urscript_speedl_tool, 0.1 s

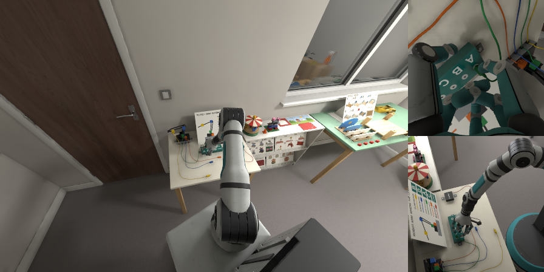R 15 901 757, -45 83 34, -18 -46 87, 53, tips 0 -61 146, 19 -7 146, -12 -18 92, -12 16 147, 14 5 119. Base. Camera 966, 0 71 71, 100 0 0

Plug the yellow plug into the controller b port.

speedl(in_tool([-0.006, -0.003, -0.047, 0.00, 0.00, 0.00]), a=5)
rq_move(170)
set_thumb([0.000, 0.000, 0.000])
set_index([0.000, 0.000, 0.000])
set_middle([0.000, 0.000, 0.000])
set_ring([0.000, 0.000, 0.000])
set_little([0.000, 0.000, 0.000])
set_base([0.000, 0.000, 0.00])
